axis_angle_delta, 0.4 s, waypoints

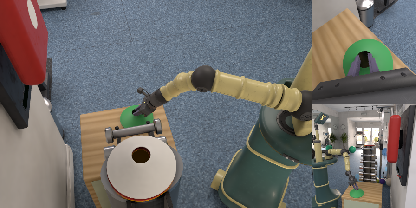R 203 -698 698, 20 -61 -76, -95 -31 0, 24. Camera 920 -116 1840, -55 -35 -76, -54 84 0

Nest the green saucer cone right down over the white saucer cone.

position: 0.2 -0.1 3.7; rotation: 0.11 0.87 -0.48 0.1; gripper: 3.1
